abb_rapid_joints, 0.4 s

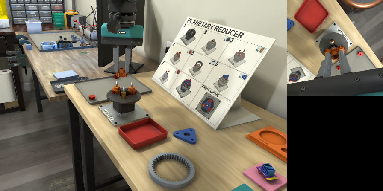R joints -31 -10 110 0 80 -38, 480 254 158, 0 1 -100, -93 37 0, 19. Camera 255 -378 394, 39 81 -43, 91 -41 5
MoveAbsJ [-31.1,-10.1,110.1,0.2,79.8,-37.5], vmax, fine, tool0;
g_MoveTo 18.9;

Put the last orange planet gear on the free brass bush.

MoveAbsJ [-29.4,-10.7,113.0,-0.1,77.3,-44.0], vmax, fine, tool0;
g_MoveTo 0.0;
